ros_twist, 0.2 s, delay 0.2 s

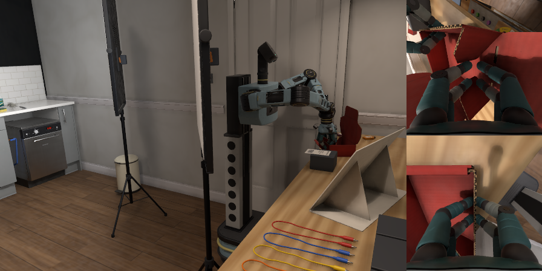R 427 26 864, 3 2 -100, -88 -46 -4, 0, tips 19 -6 130, 19 6 130, -19 6 130, -19 -6 130. L 434 166 853, 33 -65 -68, -32 60 -73, 7, tips 18 12 131, 19 -11 131, -19 -12 132, -19 11 131. Base. Camera 742 -1769 1392, -52 82 -25, 85 53 -4

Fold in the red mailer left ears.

right_twist: {linear: {x: 0.000, y: 0.000, z: 0.000}, angular: {x: 0.00, y: 0.00, z: 0.00}}
right_gripper: {position: 0.000}
right_thumb: {thumb_x: 0.000, thumb_y: 0.000, thumb_z: 0.000}
right_index: {index_x: 0.000, index_y: 0.000, index_z: 0.000}
right_middle: {middle_x: 0.000, middle_y: 0.000, middle_z: 0.000}
right_ring: {ring_x: 0.000, ring_y: 0.000, ring_z: 0.000}
left_twist: {linear: {x: -0.050, y: 0.093, z: 0.007}, angular: {x: 0.00, y: 0.00, z: 0.00}}
left_gripper: {position: 0.008}
left_thumb: {thumb_x: 0.000, thumb_y: 0.000, thumb_z: 0.000}
left_index: {index_x: 0.000, index_y: 0.000, index_z: 0.000}
left_middle: {middle_x: 0.000, middle_y: 0.000, middle_z: 0.000}
left_ring: {ring_x: 0.000, ring_y: 0.000, ring_z: 0.000}
cmd_vel: {linear: {x: 0.000, y: 0.000}, angular: {z: 0.00}}
